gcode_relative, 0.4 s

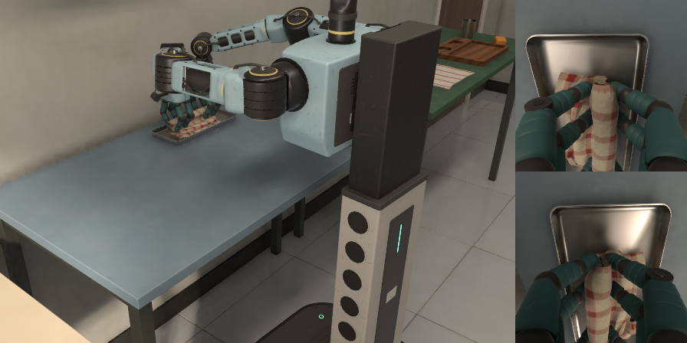R 595 -47 31, -1 0 -100, -100 -7 1, 7, tips 18 -10 131, 19 13 131, -19 13 131, -19 -17 131. L 586 78 28, 0 0 -100, 100 7 0, 14, tips 19 14 131, 19 -16 131, -19 -12 130, -19 18 130. Base. Camera -708 1060 715, 61 -64 -47, -72 -70 0

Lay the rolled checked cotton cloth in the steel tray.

T1 G91 G1 X-9.0 Y-0.2 Z1.8 A0.0 B0.0 C0.0 S43.5
T1 M100 (thumb) 0.0 -22.8 1.4
T1 M100 (index) 0.0 21.7 0.8
T1 M100 (middle) 0.0 21.6 1.2
T1 M100 (ring) 0.0 -18.5 1.4
T2 G91 G1 X-9.1 Y-0.7 Z0.9 A0.0 B0.0 C0.0 S43.7
T2 M100 (thumb) 0.0 21.4 2.2
T2 M100 (index) 0.0 -20.3 2.7
T2 M100 (middle) 0.0 -21.2 2.2
T2 M100 (ring) 0.0 17.9 1.4
